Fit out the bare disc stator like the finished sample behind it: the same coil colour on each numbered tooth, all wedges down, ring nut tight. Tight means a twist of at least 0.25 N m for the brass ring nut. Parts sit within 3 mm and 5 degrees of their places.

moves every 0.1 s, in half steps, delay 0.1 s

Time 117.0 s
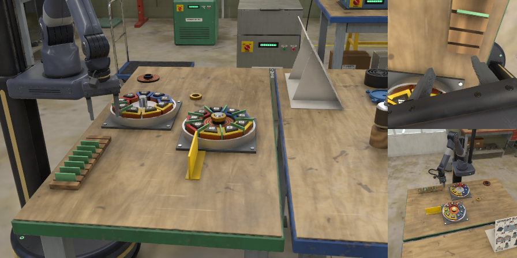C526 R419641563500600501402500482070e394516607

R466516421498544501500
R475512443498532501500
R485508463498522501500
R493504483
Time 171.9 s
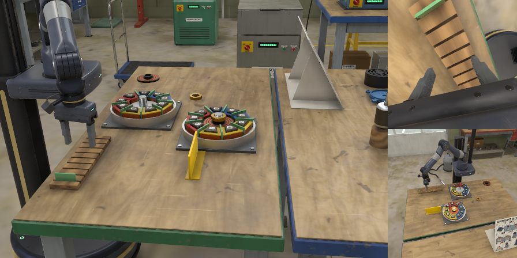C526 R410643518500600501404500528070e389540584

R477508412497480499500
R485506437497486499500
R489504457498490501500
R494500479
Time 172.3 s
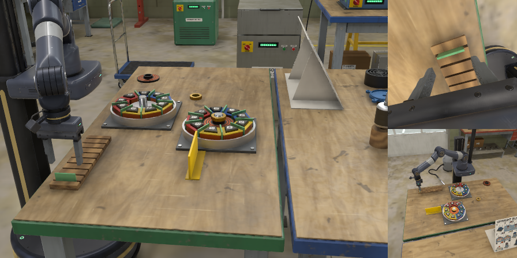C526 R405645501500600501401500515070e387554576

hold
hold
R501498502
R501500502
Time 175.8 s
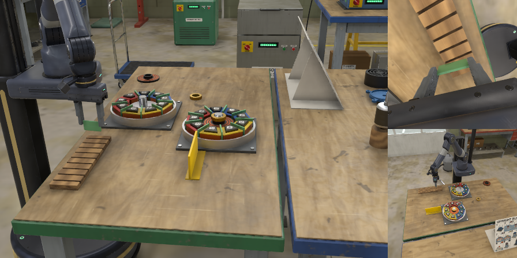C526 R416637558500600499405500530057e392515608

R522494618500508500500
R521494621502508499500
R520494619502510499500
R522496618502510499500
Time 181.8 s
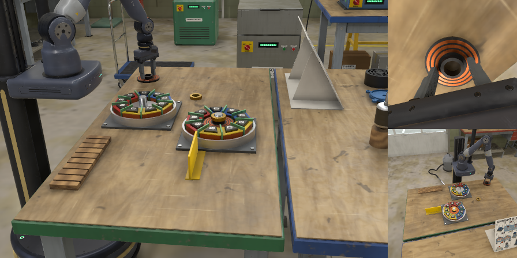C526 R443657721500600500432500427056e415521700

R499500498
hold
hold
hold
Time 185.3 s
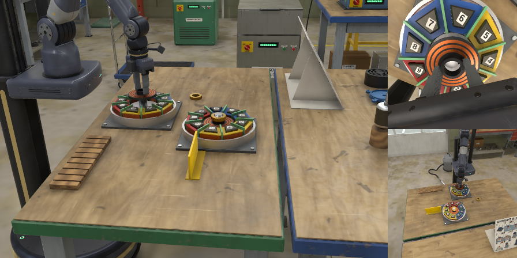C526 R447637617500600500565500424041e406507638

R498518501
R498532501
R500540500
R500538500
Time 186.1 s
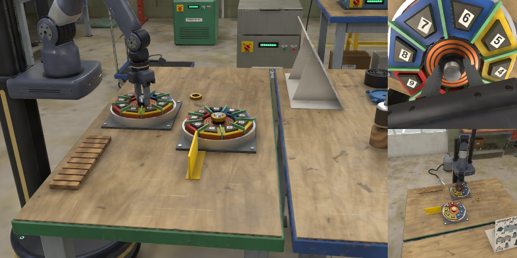C526 R447648617500600500564500424041e414513635

R498500501500500500515
R498498501
R499492498
R499482498
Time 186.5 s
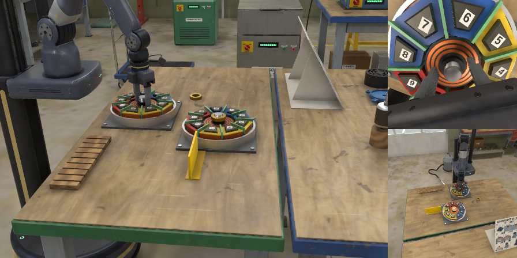C526 R447647617500600500565500424056e414513635

R498466501
R502454506500498500506
R526462522500486500500
R553476541500472500500
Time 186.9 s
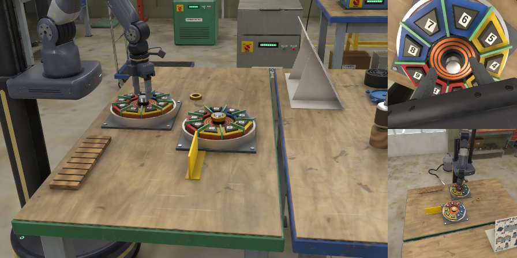C526 R450639619500600500568500426062e409509639

R576496560500460500500
R590508572500454500500
R594516576500452500500
R594518576500452500500
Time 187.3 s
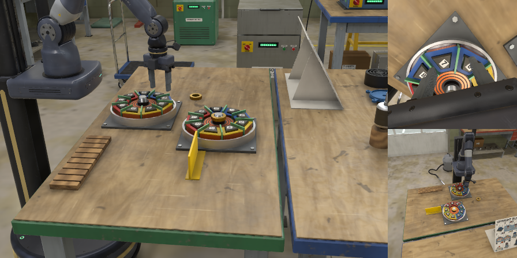C526 R468640633500600500588500452062e419514646

R594526576502452499500
R590532573502454499500
R581536566502458499500
R571534558499462498500
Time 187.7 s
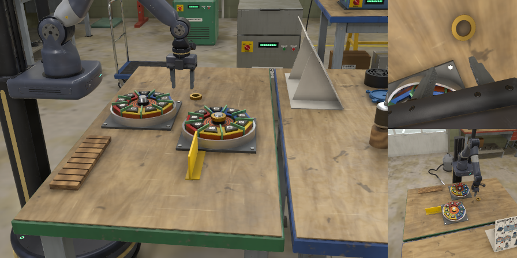C526 R488647650499600500599501485062e433525655

R552526542499472498500
R532516526501482497500
R515506511
R503502503
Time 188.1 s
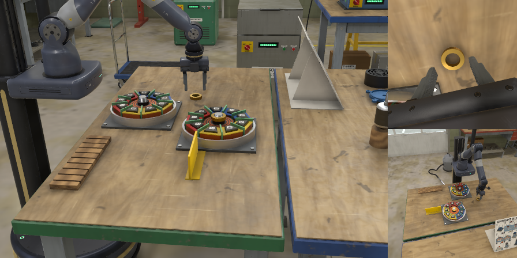C526 R496651656500600500600500501062e438531658

R499498498500500500500
R497498499
hold
hold
hold
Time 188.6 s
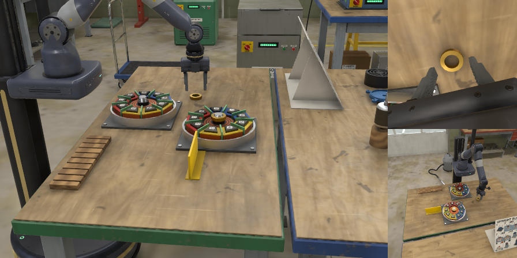C526 R496651656500600500600500501062e438531659

hold
R497498497
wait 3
R496510502
R496524502
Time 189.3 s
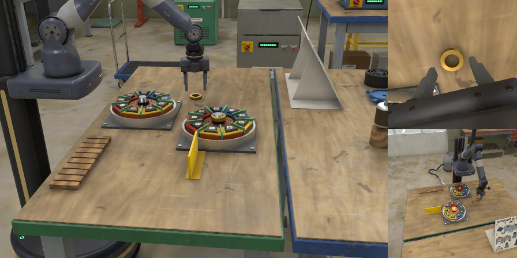C526 R496651656500600500600500501062e438531658

R498532501
R498530501
R498522501
R497512499
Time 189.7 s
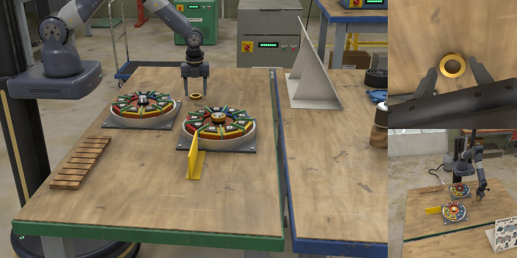C526 R496658657500600500600500501062e441535659

R497504499
hold
R497498499502500499478
hold
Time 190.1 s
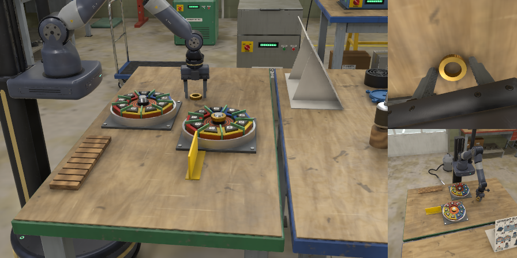C526 R496659657500600500600500501061e441536658

R497500499
hold
hold
hold
R498492501
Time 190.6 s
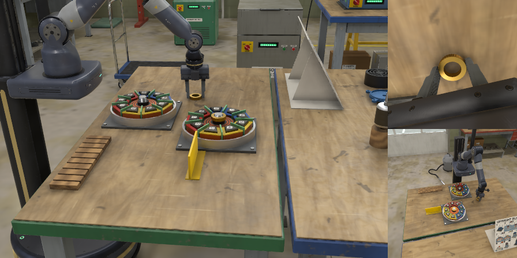C526 R496659656500600500600500501049e441536658

R495482498500498500500
R477460481500488500500
R454444462500478500500
R432434445500468500500
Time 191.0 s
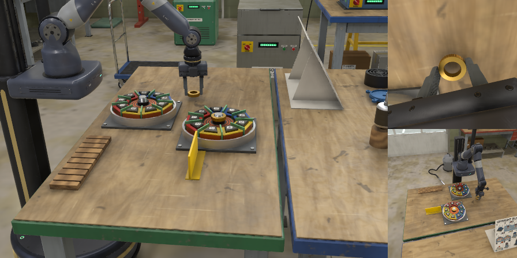C526 R491652653500600501600500509049e436529656

R417436434498460501500
R410448427498454501500
R403460421500450500500
R401472421500450500500
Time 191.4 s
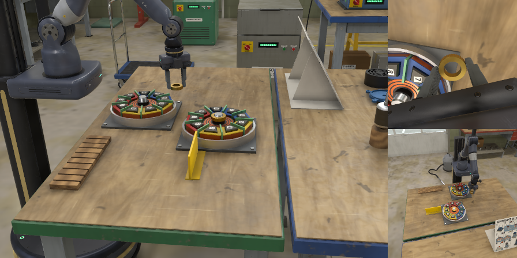C526 R473641637500600501591499541049e421515648

R400480420498450501500
R407490426498454501500
R419496434498460501500
R439500451498470501500
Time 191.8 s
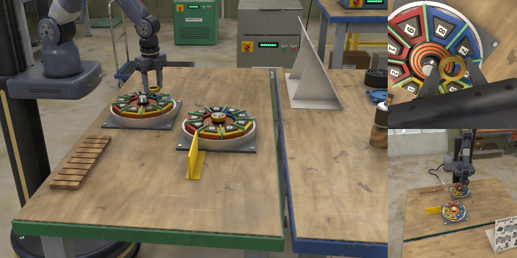C526 R453638621501600500572499570049e410509640

R459502467499478503500
R478502483
hold
hold
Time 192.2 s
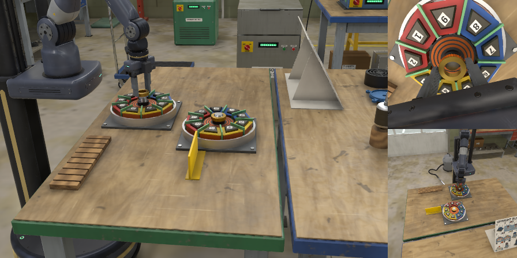C526 R447639617500600500564500576049e408508638

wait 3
R500500500
hold
hold
R500498500
hold
hold
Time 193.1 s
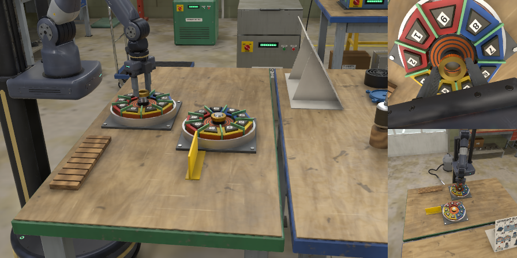C526 R447639617500600500565500576049e408508638

hold
R498500501
R498508501
R497518499500498500500
R497522499
R498520501
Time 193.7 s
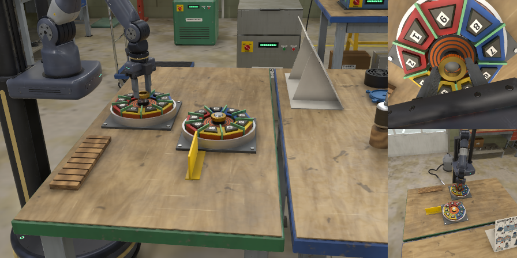C526 R447642617500600500564500577049e410510637

hold
hold
R499502503501550497500
R499502503501600497500
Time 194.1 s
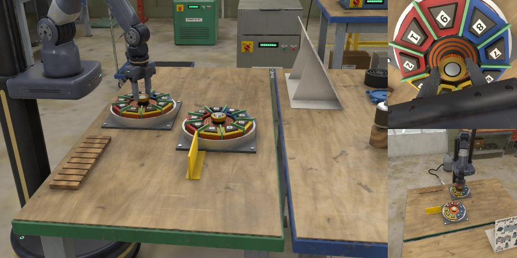C526 R447643617500600500567500574049e411511636

R498502501502620499500
R498502501502620499500
R498502501502618499500
R498502501502622499500
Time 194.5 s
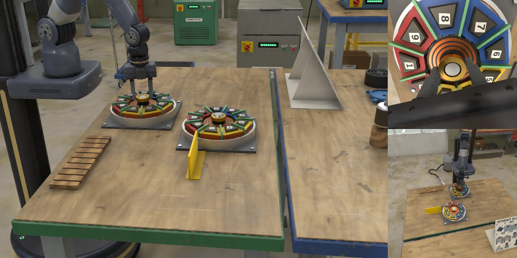C526 R447643617500600500600500496049e411511636

R498502501502620499500
R498500501501622497500
R498500501501620497500
R498500501500620500500
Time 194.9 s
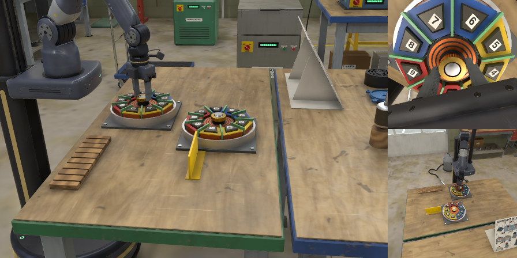C526 R447643617500600500568500426049e411511636

R496500502500620500500
R496500502502620499500
R497500503502620499500
R497500503502620499500
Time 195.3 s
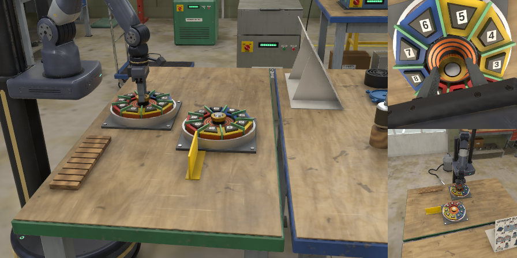C526 R447643617500600500472500404049e411511636

R497500503502618499500
R497500503502618499500
R497500503502616499500
R497500503504620498500
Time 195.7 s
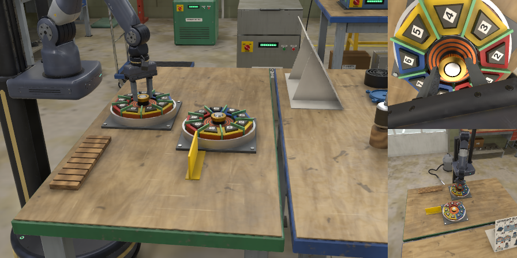C526 R447644616500600499408499462049e411511636

R497500503503618497500
R499500503501618497500
R499500503501620497500
R499500503501620497500
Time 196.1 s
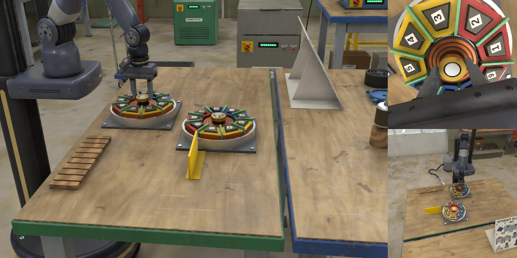C526 R447644616500600500412500547049e411511636

R499498503501620497500
R499498503502622499500
R499498503502620499500
R499498503500610500500
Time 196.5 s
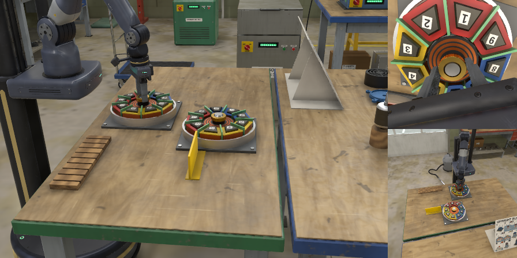C526 R447644617500600500483500599049e411511636

R499498503500570500500
hold
hold
hold
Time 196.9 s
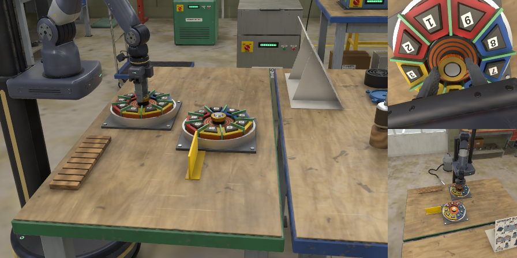C526 R447644617500600500525500597049e411511636

R499500503500500500514
R499500503500500500508
hold
R500498500
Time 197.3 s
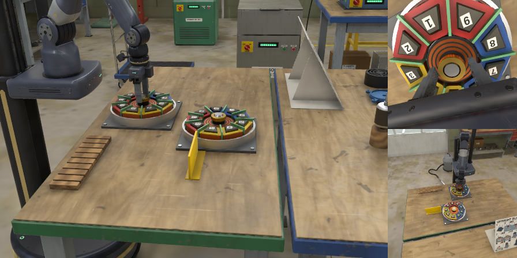C526 R447644617500600500525500597057e412511636

R500498500500472500500
R500498500500424500500
R497500499500392500500
R497500499500384500500
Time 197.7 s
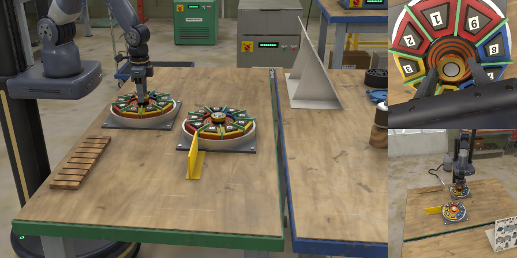C526 R447644617500600500488500599057e411511636

R500500500500384500500
R500498500500382500500
R498498501500380500500
R497500499500384500500
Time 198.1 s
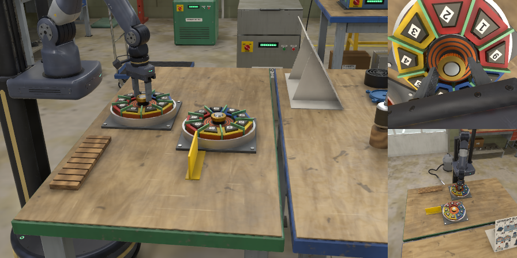C526 R447644617500600500415500553057e411511636

R499500498500380500500
R500500500500382500500
R498498501498382501500
R498498501498380501500
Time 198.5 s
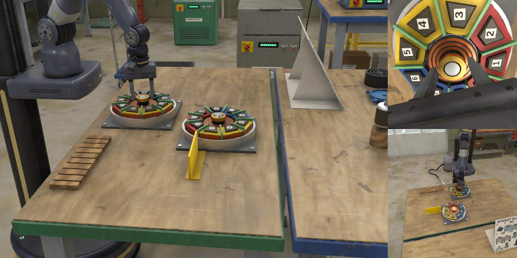C526 R447644617500600500406500467057e411511636

R500498500500380500500
R500500500500382500500
R497500499500380500500
R497500499498380501500
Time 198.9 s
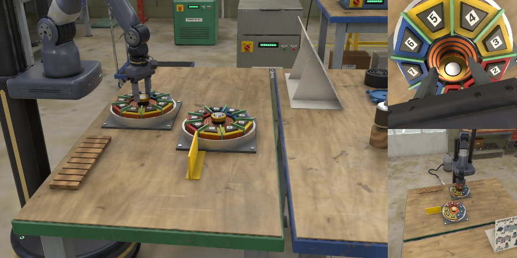C526 R447644617500600500467500406057e411511636

R498500501498380501500
R500500500500382500500
R500498500500382500500
R500498500498380501500
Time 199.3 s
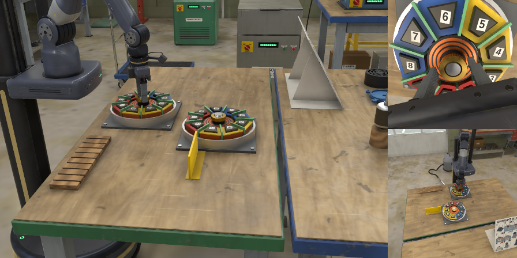C526 R447644617500600500543500410057e411511636

R498498501498380501500
R497500499500382500500
R497500499500380500500
R500500500500380500500
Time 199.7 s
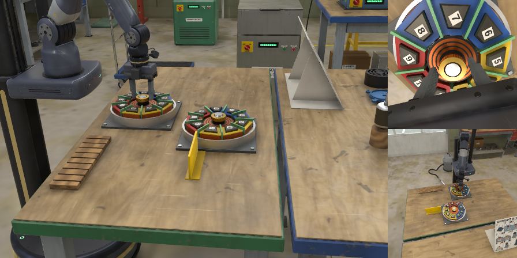C526 R447644617500600500599500489057e411511636

R500500500500380500500
R498498501498382501500
R497498499498408501500
R500498500500454500500
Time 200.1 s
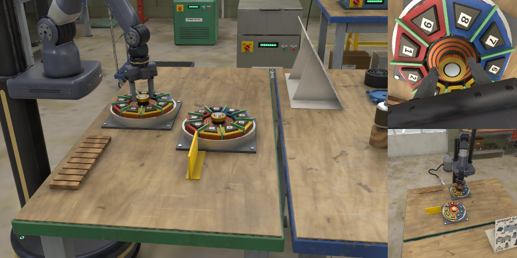C526 R447644617500600500572500569057e411511636

R500500500
hold
hold
R497500499499550498484
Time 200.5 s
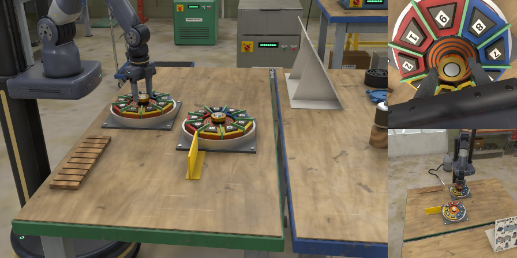C526 R447644617500600500564500577057e411511636

R497500499499600498500
R498498501502620499500
R500498500502620499500
R500498500502618499500
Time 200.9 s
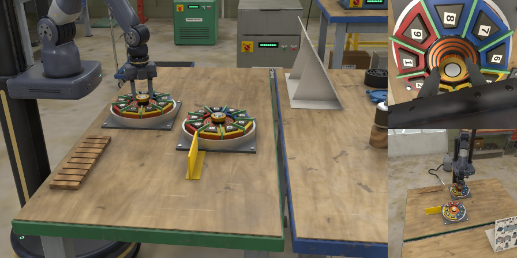C526 R447644617500600500599500517048e411511636

R500498500502618499493
R498498501500620500500
R498498501500618500500
R498498501502620499504
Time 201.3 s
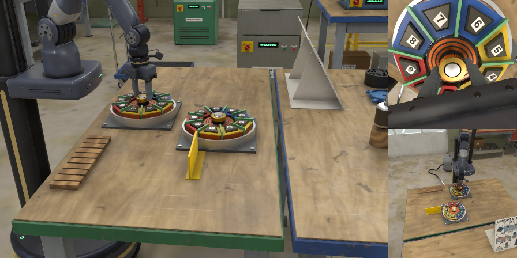C526 R448644617500600500567500426048e412511636

R498498501501620497500
R496498502500618500500
R496498502500618500500
R496498502502618499500
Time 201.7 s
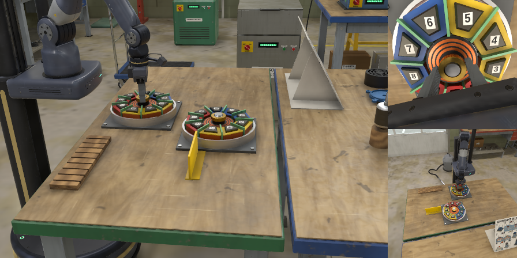C526 R448644617500600500483500401048e412511636

R496498502502618499500
R497498503502618499500
R497498503502620499500
R497498503502618499500
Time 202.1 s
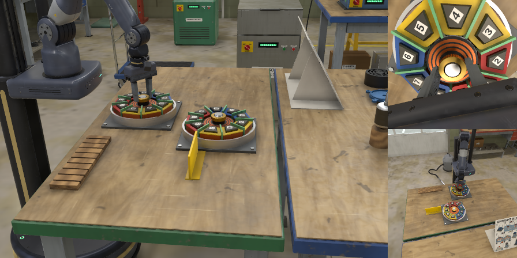C526 R447644616500600499413499451048e412511636

R497498503501620497500
R497498503501620497500
R499498503501620497500
R499498503501620497500
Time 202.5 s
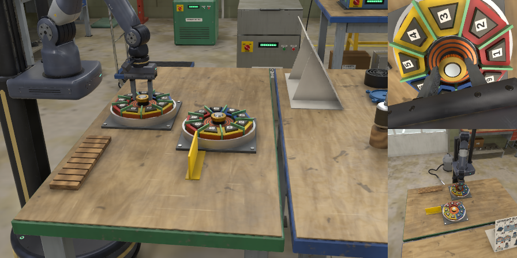C526 R447644616499600499404500527048e412511636

R500498504501620497500
R500498504501620497500
R501498502501620497500
R501498502501620497500
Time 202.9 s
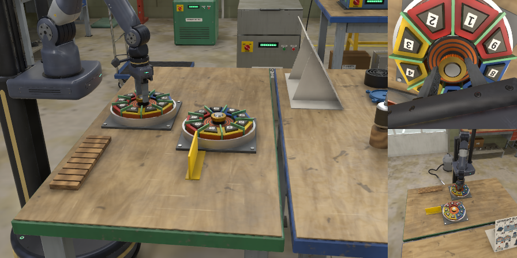C526 R447644617499600500473500596048e412511636

R501498502501610497515
R501498502499570498509
hold
hold
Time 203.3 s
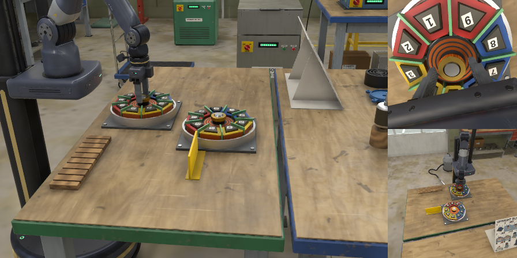C526 R447644617500600500525500597057e412511636

R498500501502500499500
hold
R497500499500500500500
hold
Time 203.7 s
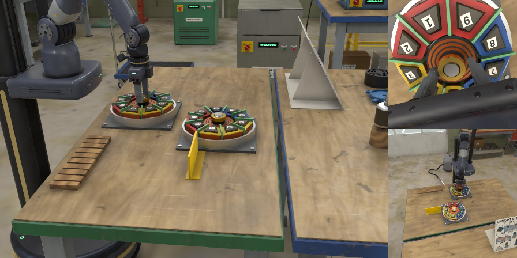C526 R447644617500600500525500597057e412511636

hold
R500498500500450500500
R500498500500400500500
R500500500498382501500
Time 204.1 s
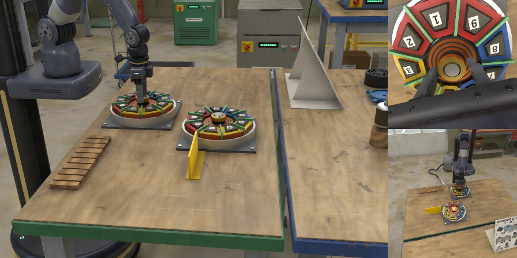C526 R447644617500600500489500599057e412511636

R500500500498382501500
R498500501500378500500
R498498501500380500500
R498498501500380500500
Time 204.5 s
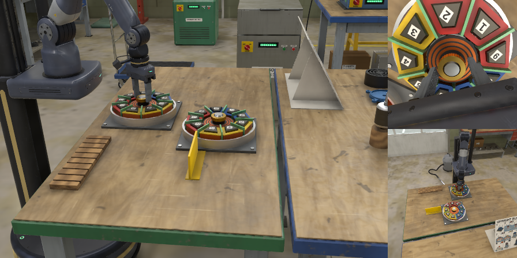C526 R447644617500600500415500552057e412511636

R500500500500384500500
R499500498500382500500
R497498499498382501500
R498498501498380501500
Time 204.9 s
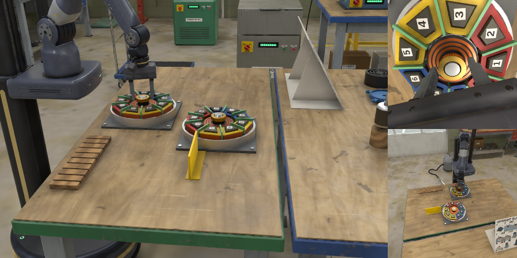C526 R447644617500600500405500468057e411511636

R498500501500380500500
R500500500500380500500
R500500500500380500500
R498500501498382501500
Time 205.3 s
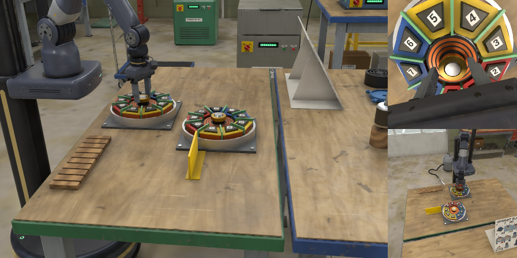C526 R447644617500600500467501406057e412511636

R497498499498380501500
R499498498498380501500
R500500500500380500500
R498500501500380500500
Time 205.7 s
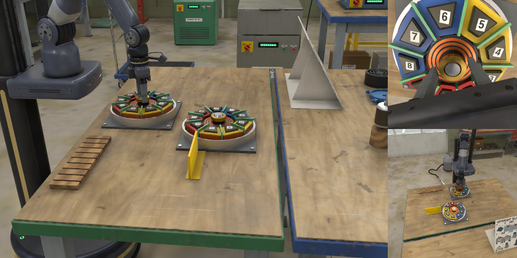C526 R447644617500600500554500416057e412511636

R498498501498382501500
R500498500498382501500
R500500500500382500500
R497500499500382500500
